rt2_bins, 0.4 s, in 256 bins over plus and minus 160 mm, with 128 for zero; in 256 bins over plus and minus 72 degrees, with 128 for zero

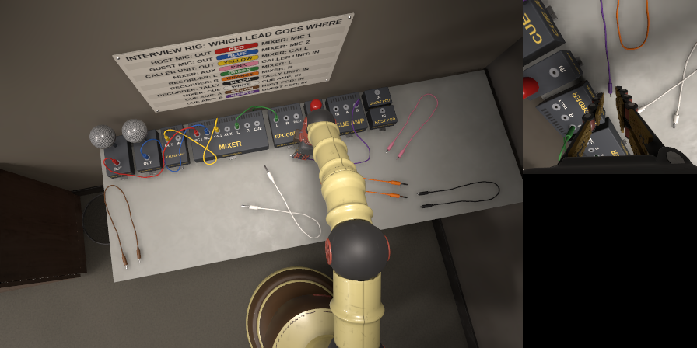R 677 128 88, 1 8 -100, -100 9 0, 24. Base. Camera 327 219 1294, 21 3 -98, 11 -99 -1

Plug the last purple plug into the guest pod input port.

0 127 128 91 128 128 128 208 128 128 128
